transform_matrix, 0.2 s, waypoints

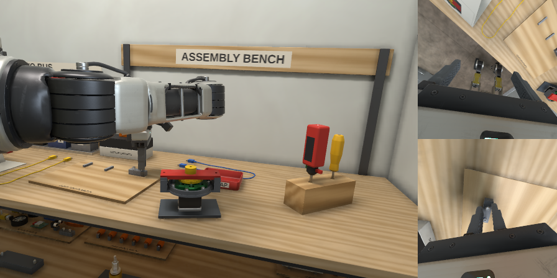R 497 -306 897, 0 0 -100, -99 15 0, 19. L 455 98 1138, 0 0 -100, 0 -100 0, 110. Base. Camera -356 -295 1176, 94 -26 -22, -25 -97 5
right matrix: -0.148 -0.989 0.004 0.497 -0.989 0.148 0.002 -0.306 -0.002 -0.004 -1.000 0.897; gripper: 0.019
left matrix: 1.000 0.000 0.000 0.455 0.000 -1.000 0.000 0.098 0.000 0.000 -1.000 1.138; gripper: 0.110
base: 0.000 0.000 0.000

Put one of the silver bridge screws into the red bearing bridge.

right matrix: -0.148 -0.989 0.005 0.497 -0.989 0.148 0.002 -0.306 -0.003 -0.004 -1.000 0.891
